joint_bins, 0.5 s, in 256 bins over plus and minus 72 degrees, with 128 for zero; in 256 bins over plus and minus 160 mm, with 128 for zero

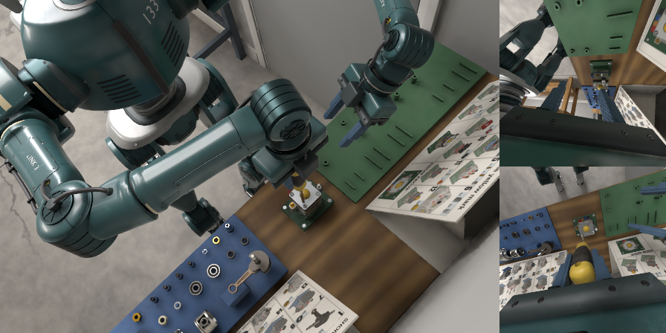R joints 101 3 -87 76 -80 96 75, 457 53 243, 0 0 -100, 3 100 0, 33. L joints 65 58 -62 100 -68 88 108, 417 198 160, -22 -54 -81, 93 -38 0, 60. Torso joints 480. Base. Camera 692 -94 888, -42 14 -89, 66 72 -20

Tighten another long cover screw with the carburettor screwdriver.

125 128 132 129 124 131 25 0 128 128 128 128 128 128 128 139 128 128 128 128
